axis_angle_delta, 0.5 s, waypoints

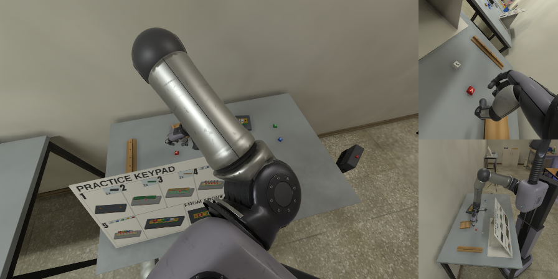R 416 -221 54, 0 0 -100, 79 61 0, 16, tips 14 19 91, 14 60 92, 6 36 62, -8 34 55. Base. Head -50 60. Camera 94 -52 677, 33 -39 -86, -76 -65 0

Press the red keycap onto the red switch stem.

position: 0.6 1.9 -3.4; rotation: -0.01 0.00 1.00 6.3; gripper: 1.6; thumb: 0.0 0.0 0.0; index: 0.0 0.0 0.0; middle: 0.0 0.0 0.0; ring: 0.0 0.0 -0.1
base: 0.0 0.0 0.0
